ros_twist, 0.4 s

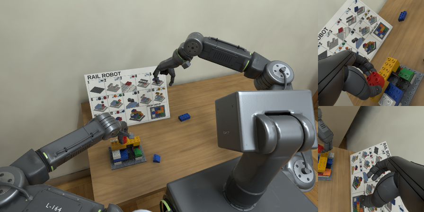R 571 -58 336, 0 0 -100, 64 77 0, 41, tips 13 13 105, 20 66 105, 5 67 105, -8 34 55, -18 33 50. L 489 153 153, 1 -3 -100, -88 47 -3, 24, tips 13 -20 104, 20 -57 105, 5 -57 106, -9 -35 47, -18 -35 43. Base. Camera -57 245 789, 70 -32 -64, -38 -92 4

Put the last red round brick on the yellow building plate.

right_twist: {linear: {x: 0.001, y: -0.001, z: 0.000}, angular: {x: 0.00, y: 0.00, z: 0.00}}
right_gripper: {position: 0.041}
right_thumb: {thumb_x: 0.000, thumb_y: 0.000, thumb_z: 0.000}
right_index: {index_x: 0.000, index_y: 0.000, index_z: 0.000}
right_middle: {middle_x: 0.000, middle_y: 0.000, middle_z: 0.000}
right_ring: {ring_x: 0.000, ring_y: 0.000, ring_z: 0.000}
right_little: {little_x: 0.000, little_y: 0.000, little_z: 0.000}
left_twist: {linear: {x: 0.045, y: 0.005, z: -0.042}, angular: {x: 0.00, y: 0.03, z: 0.70}}
left_gripper: {position: 0.010}
left_thumb: {thumb_x: 0.000, thumb_y: 0.000, thumb_z: 0.000}
left_index: {index_x: 0.000, index_y: 0.000, index_z: 0.000}
left_middle: {middle_x: 0.000, middle_y: 0.000, middle_z: 0.000}
left_ring: {ring_x: 0.000, ring_y: 0.000, ring_z: 0.000}
left_little: {little_x: 0.000, little_y: 0.000, little_z: 0.000}
cmd_vel: {linear: {x: 0.000, y: 0.000}, angular: {z: 0.000}}
